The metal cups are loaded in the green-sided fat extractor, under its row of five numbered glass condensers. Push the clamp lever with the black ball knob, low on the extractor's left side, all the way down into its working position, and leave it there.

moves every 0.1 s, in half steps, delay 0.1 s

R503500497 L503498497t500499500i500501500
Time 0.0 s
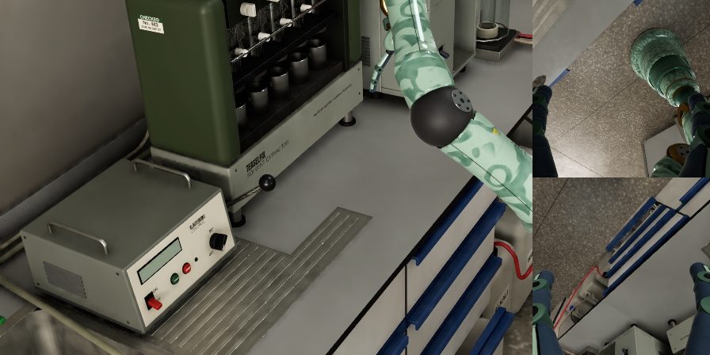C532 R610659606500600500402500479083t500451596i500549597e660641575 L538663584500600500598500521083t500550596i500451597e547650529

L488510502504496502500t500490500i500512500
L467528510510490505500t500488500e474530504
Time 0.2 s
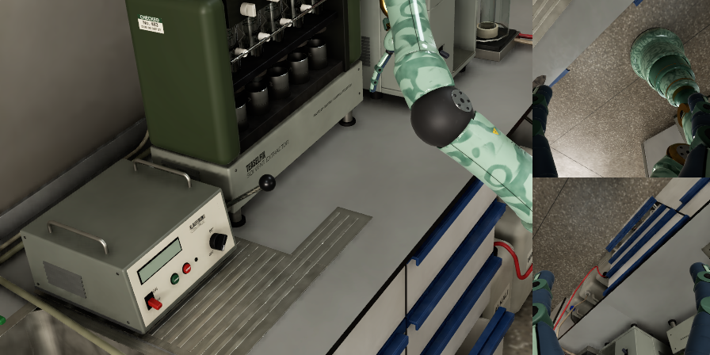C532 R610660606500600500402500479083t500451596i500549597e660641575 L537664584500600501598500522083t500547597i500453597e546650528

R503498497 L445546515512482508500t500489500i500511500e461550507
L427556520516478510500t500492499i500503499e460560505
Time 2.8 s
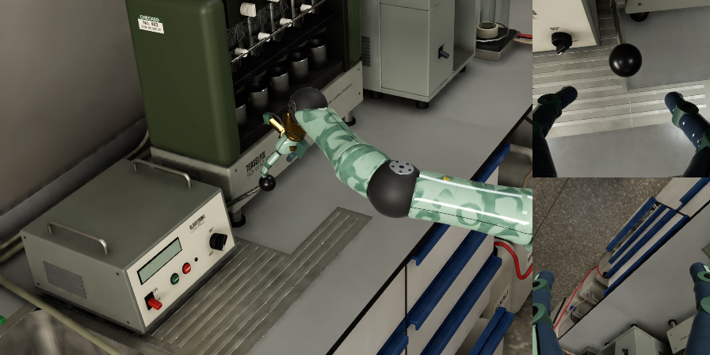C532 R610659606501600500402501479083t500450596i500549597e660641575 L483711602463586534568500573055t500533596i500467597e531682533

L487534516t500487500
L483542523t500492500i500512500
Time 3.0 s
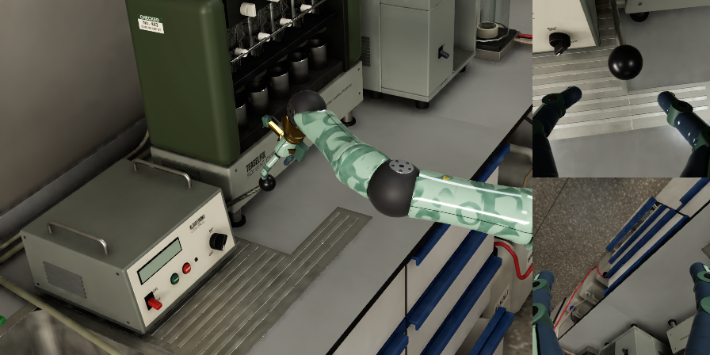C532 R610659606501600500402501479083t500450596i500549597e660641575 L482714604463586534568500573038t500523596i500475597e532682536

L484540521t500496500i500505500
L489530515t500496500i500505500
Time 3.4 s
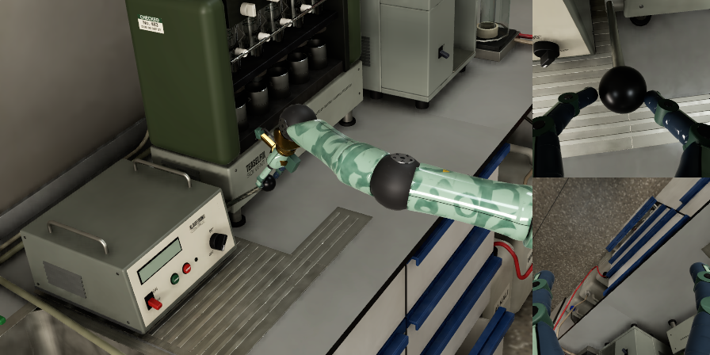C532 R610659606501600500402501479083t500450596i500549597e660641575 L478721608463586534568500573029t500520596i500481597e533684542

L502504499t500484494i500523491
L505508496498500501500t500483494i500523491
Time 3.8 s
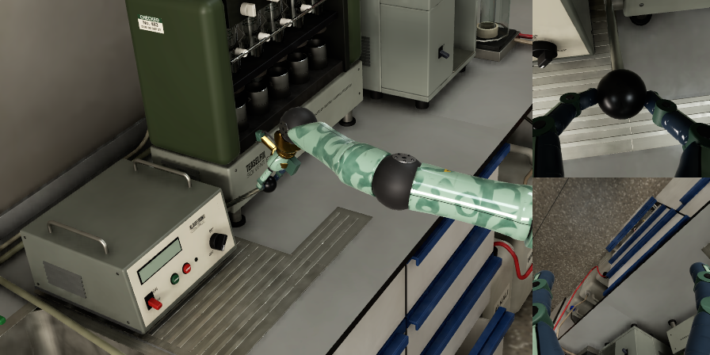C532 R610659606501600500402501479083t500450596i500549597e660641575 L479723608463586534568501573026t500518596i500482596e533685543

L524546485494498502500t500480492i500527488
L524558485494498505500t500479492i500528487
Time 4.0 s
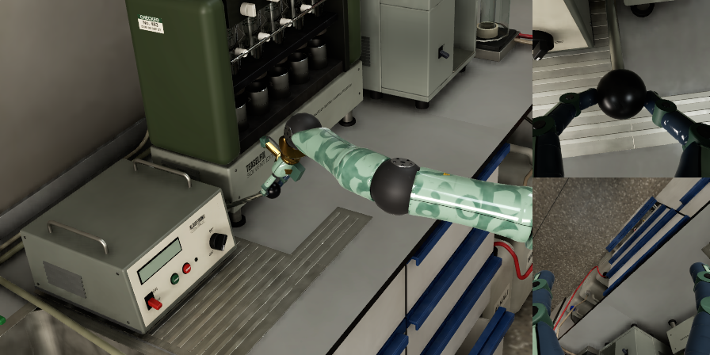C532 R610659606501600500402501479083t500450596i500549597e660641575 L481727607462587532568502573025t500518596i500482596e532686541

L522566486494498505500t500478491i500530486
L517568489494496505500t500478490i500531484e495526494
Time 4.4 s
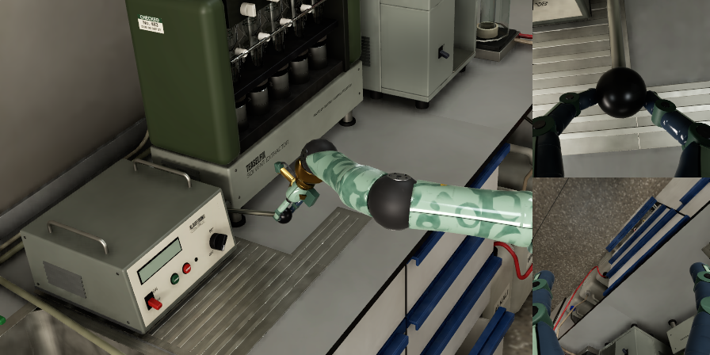C532 R610660606500600500402500479083t500450596i500549597e660641575 L486742604458587527566510574025t500518596i500482596e531691537

L502550499497496503500t500475487i500534480
L498538501
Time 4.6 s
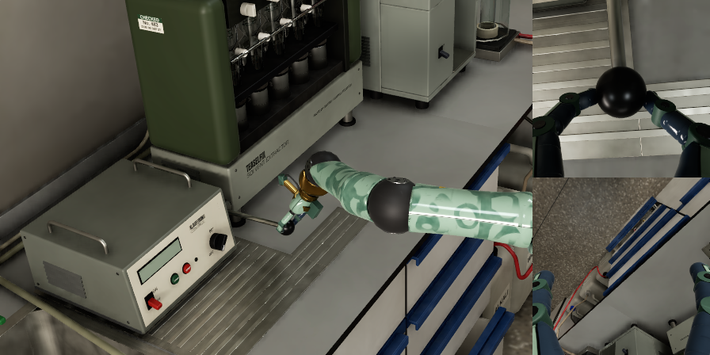C532 R610660606500600500402500479083t500450596i500549597e660641575 L486748604456587525565511575025t500518596i500482595e531693538

L498526501500498503500t500474486i500536478
L498512501t500473485i500537477
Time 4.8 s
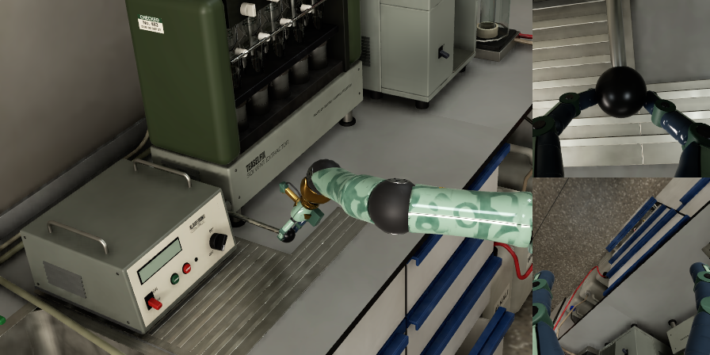C532 R610659606500600500402500479083t500450596i500549597e660641575 L486750604456586524564512576025t500517595i500482595e531693539

Lt500473485i500538475
L497510500499500498500
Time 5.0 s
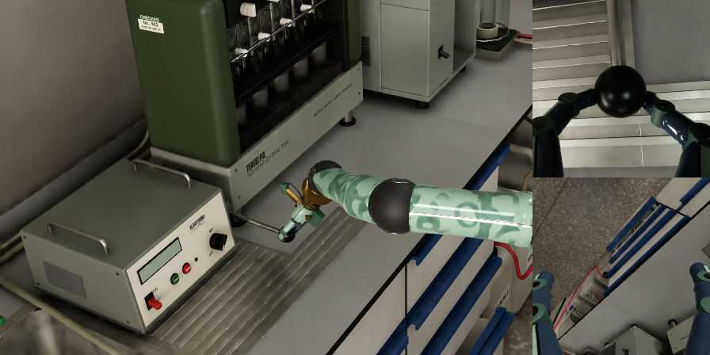C532 R611659606500600500402500479083t500450596i500549597e660641575 L486750604455586524564513576024t500517595i500482595e531694539

Lt500472484i500539473
Lt500475487i500536478
L499506498t500488496i500518494
L502500499t500501500i500500501
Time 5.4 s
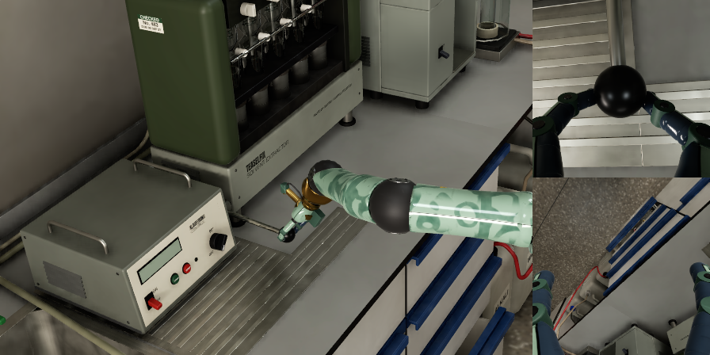C532 R611659606500600500402500479083t500450596i500549597e660641575 L486750604455586524564513576024t500517595i500481595e531694539

L503498497t500503500i500498500
L506494495t500505500i500497500
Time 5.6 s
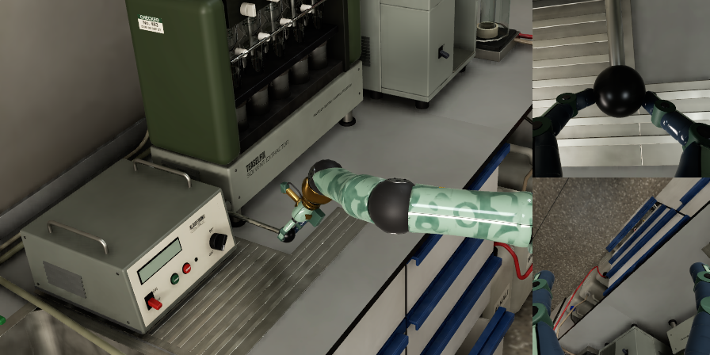C532 R610660606501600500402501480083t500450596i500549597e660641575 L486750604455586523564513576029t500519595i500479596e531693539

L513476491t500515501i500487501
L521454488t500522501i500477500
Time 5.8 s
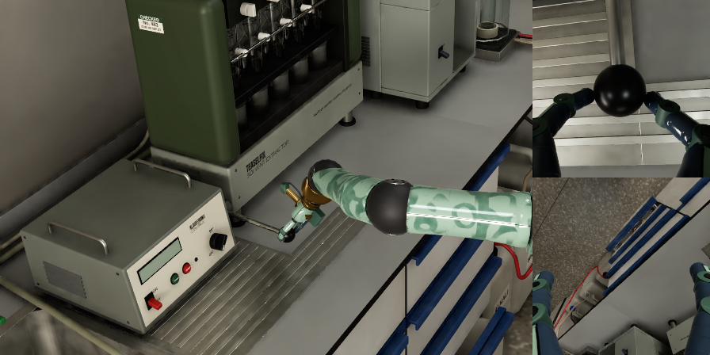C532 R610660606501600500402501479083t500450596i500549597e660641575 L487749603455586523564512576036t500523595i500476596e531693537

L528434484t500517501i500482501
L533422483i500491500
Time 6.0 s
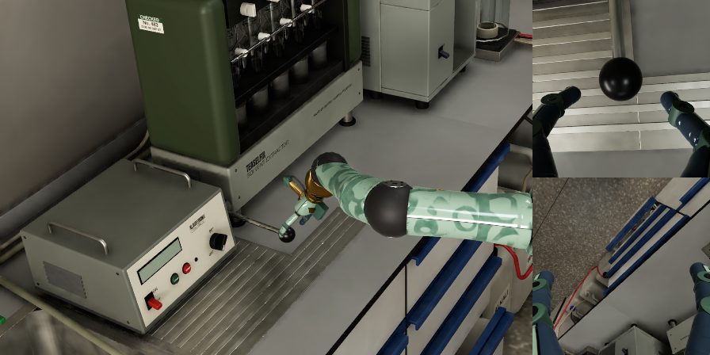C532 R610659606500600500402500480083t500450596i500549597e660641575 L490742602455586524564512576066t500538597i500461597e530691533

L533420483
L530422483t500501500
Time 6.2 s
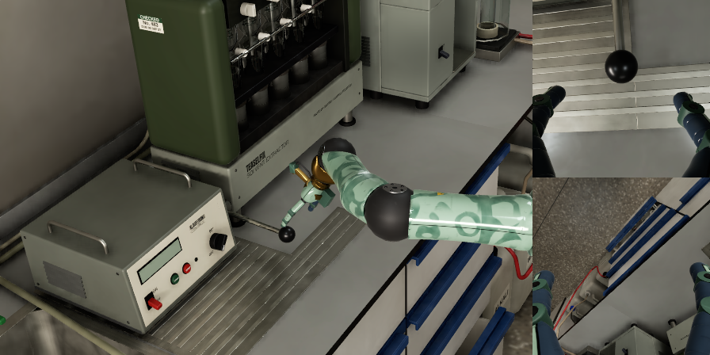C532 R610659606500600500402500479083t500450596i500549597e660641575 L493733600455586524564512576069t500540597i500459597e529690529

L524438485
L518458490
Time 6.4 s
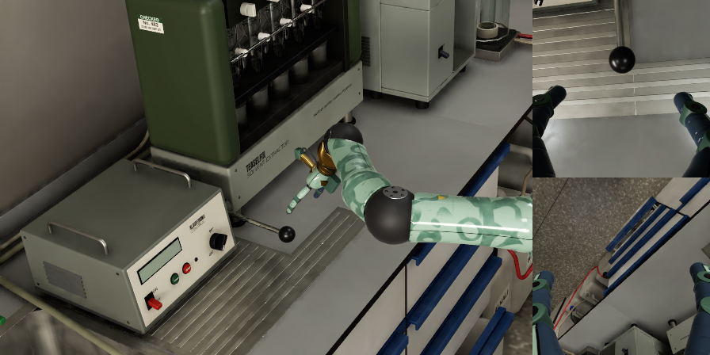C532 R610659606501600500402501479083t500450596i500549597e660641575 L495726599455586524564512576070t500540597i500460597e529689526

L512476495
hold
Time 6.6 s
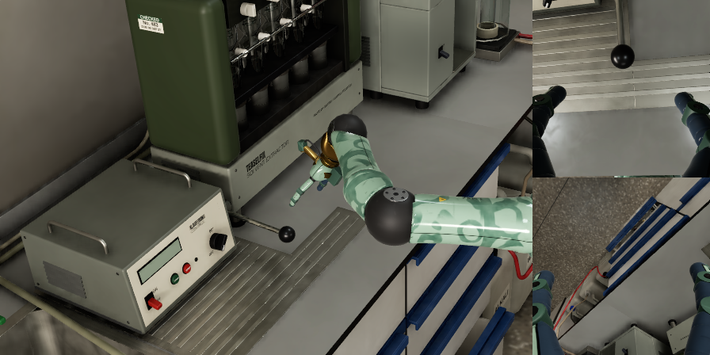C532 R610659606501600500402501479083t500450596i500549597e660641575 L496724598455586524564512576070t500541596i500460597e529689526

hold
L503498497
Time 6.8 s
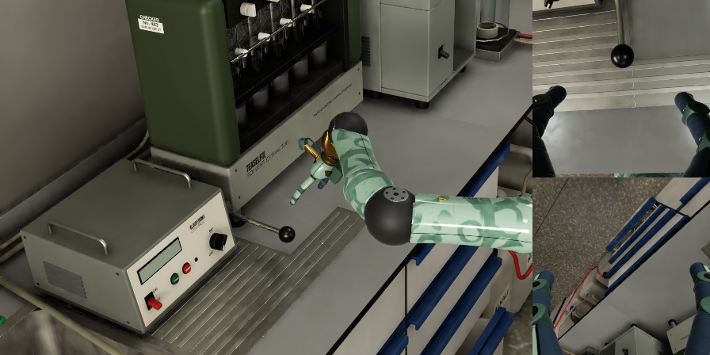C532 R610659606501600500402501479083t500450596i500549597e660641575 L496724598455586524564512576070t500541596i500460597e529689526

hold
hold
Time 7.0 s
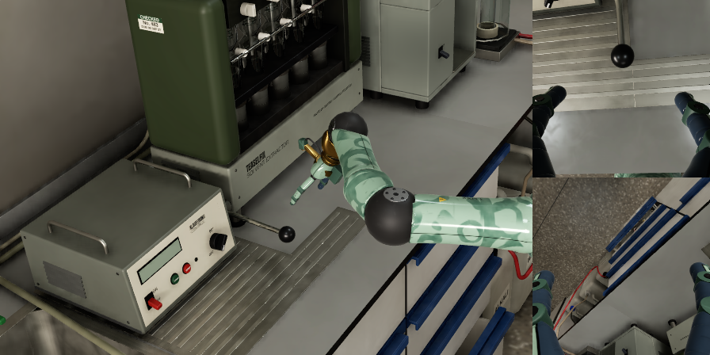C532 R610659606501600500402501479083t500450596i500549597e660641575 L496724598455586524564512576070t500541596i500460597e529689526

hold
hold
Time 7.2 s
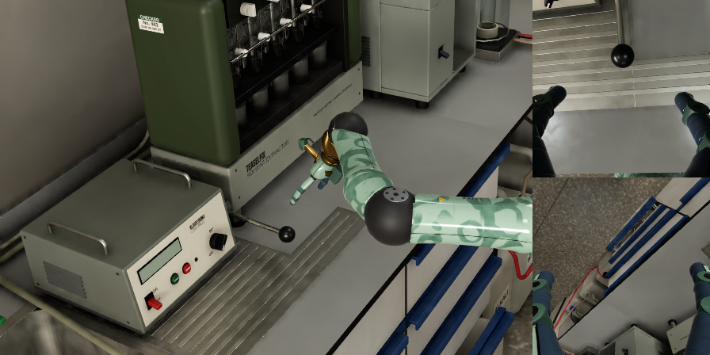C532 R610659606501600500402501479083t500450596i500549597e660641575 L496724598455586524564512576070t500541596i500460597e529689526

hold
hold
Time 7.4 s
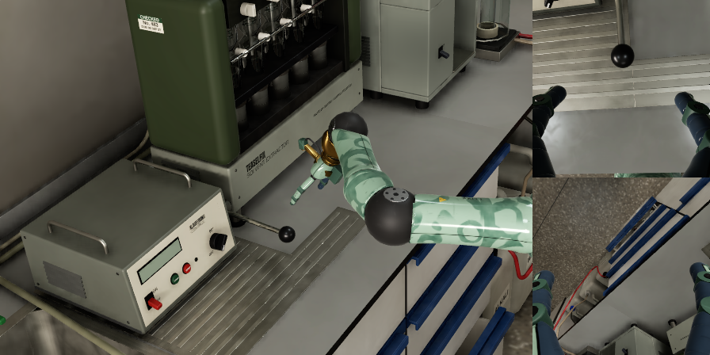C532 R610659606501600500402501479083t500450596i500549597e660641575 L496724598455586524564512576070t500541596i500460597e529689526

done
